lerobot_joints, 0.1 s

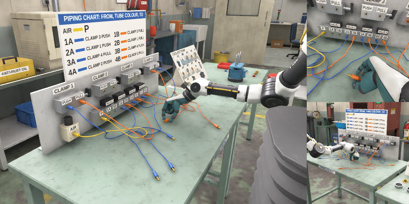R joints 10 36 78 48 -46 23, 520 -439 16, 20 43 -88, 90 -43 0, 13, tips 15 27 124, 15 67 125, 7 43 74, -10 40 66, -22 39 59. Torso joints 389. Base. Camera 268 563 528, 29 -88 -38, -95 -31 1
{"j1.pos": 10.5, "j2.pos": 35.6, "j3.pos": 78.4, "j4.pos": 48.2, "j5.pos": -46.4, "j6.pos": 23.1, "grip.pos": 14, "thumb_x.pos": 14.7, "thumb_y.pos": 26.9, "thumb_z.pos": 124.3, "index_x.pos": 15.2, "index_y.pos": 66.7, "index_z.pos": 125.2, "middle_x.pos": 6.6, "middle_y.pos": 43.3, "middle_z.pos": 74.1, "ring_x.pos": -10.1, "ring_y.pos": 40.1, "ring_z.pos": 65.8, "little_x.pos": -21.5, "little_y.pos": 39.3, "little_z.pos": 59.1, "t1.pos": 389.4, "forward.pos": 0.0, "left.pos": 0.0, "turn_left.pos": 0.0}

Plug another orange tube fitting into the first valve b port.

{"j1.pos": 10.7, "j2.pos": 35.3, "j3.pos": 77.6, "j4.pos": 48.2, "j5.pos": -46.1, "j6.pos": 22.6, "grip.pos": 13, "thumb_x.pos": 14.7, "thumb_y.pos": 27.1, "thumb_z.pos": 124.3, "index_x.pos": 14.8, "index_y.pos": 67.1, "index_z.pos": 125.1, "middle_x.pos": 6.6, "middle_y.pos": 43.2, "middle_z.pos": 74.1, "ring_x.pos": -10.2, "ring_y.pos": 40.1, "ring_z.pos": 65.8, "little_x.pos": -21.3, "little_y.pos": 39.4, "little_z.pos": 58.6, "t1.pos": 389.4, "forward.pos": 0.0, "left.pos": 0.2, "turn_left.pos": 0.0}
